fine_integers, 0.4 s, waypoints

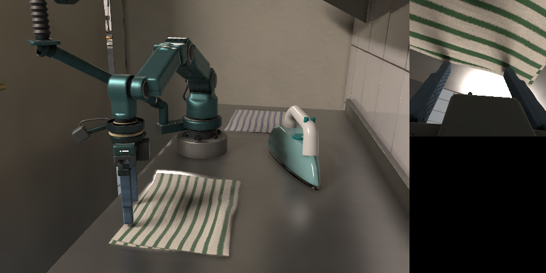R 242 -321 22, 2 -1 -100, 88 -48 2, 80. Camera 867 -557 379, -80 52 -31, 55 84 0
24194,-32069,2170,26866,16024,174,8000

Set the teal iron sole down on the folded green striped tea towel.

22332,-25677,15785,29343,11124,52,8000
